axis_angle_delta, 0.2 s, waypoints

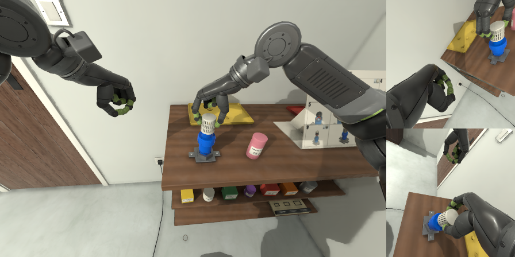R 529 -104 993, 0 0 -100, 51 86 0, 35, tips 14 19 124, 24 69 125, 6 70 125, -10 43 56, -22 42 51. L 549 130 1014, 0 0 -100, -87 50 0, 0, tips 17 -40 106, 19 -50 107, 7 -44 67, -10 -42 59, -21 -41 54. Base. Head -8 22. Camera 223 -12 1204, 79 -12 -61, -13 -99 3

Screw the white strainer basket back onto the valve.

right position: 0.0 0.0 -0.2; rotation: -0.48 0.84 0.27 0.2; gripper: 3.7; thumb: 0.0 0.0 0.0; index: 0.0 0.1 0.0; middle: 0.0 0.1 0.0; ring: 0.0 0.0 0.0; little: 0.1 -0.1 0.1
left position: 0.0 0.0 0.1; rotation: 0.14 0.99 -0.02 0.4; thumb: 0.0 -0.3 -0.2; index: 0.0 0.2 -0.1; middle: 0.0 0.0 0.0; ring: 0.0 0.1 0.0; little: 0.0 0.0 0.0
